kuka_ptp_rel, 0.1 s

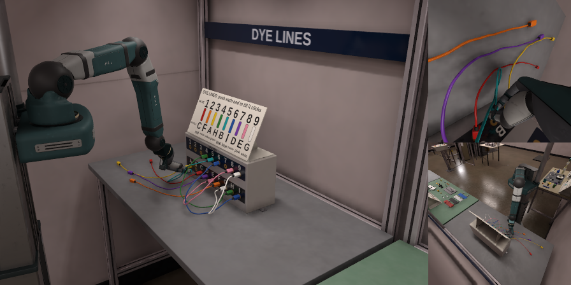R joints -39 76 96 -36 -98, 530 340 60, 85 -7 -52, -24 83 -51, 0, tips 18 36 124, 16 58 125, 7 45 63. Torso joints 904. Base. Camera 89 -1151 737, 34 88 -34, 93 -36 -1

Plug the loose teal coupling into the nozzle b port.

GRIP(0.6)
